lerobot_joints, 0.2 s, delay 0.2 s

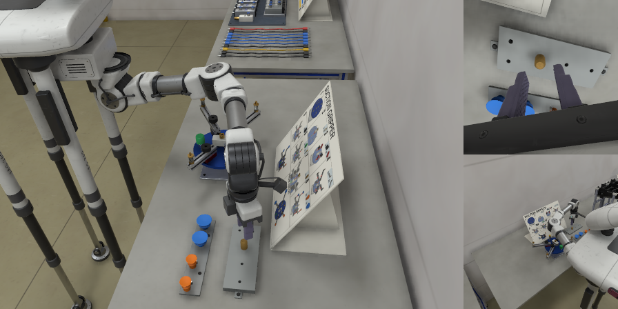R joints 11 103 93 74 77 91 75, 642 -459 92, 0 0 -100, 35 -94 0, 34. Torso joints 592. Base. Camera 661 -1060 820, -5 77 -63, 100 2 -5
{"j1.pos": 11.4, "j2.pos": 102.9, "j3.pos": 92.6, "j4.pos": 73.8, "j5.pos": 76.9, "j6.pos": 91.4, "j7.pos": 74.6, "grip.pos": 31, "t1.pos": 591.7, "forward.pos": 0.0, "left.pos": 0.0, "turn_left.pos": 0.0}

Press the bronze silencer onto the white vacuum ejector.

{"j1.pos": 10.6, "j2.pos": 99.1, "j3.pos": 95.3, "j4.pos": 76.3, "j5.pos": 80.0, "j6.pos": 87.0, "j7.pos": 73.4, "grip.pos": 31, "t1.pos": 591.7, "forward.pos": 0.1, "left.pos": 0.1, "turn_left.pos": 0.0}
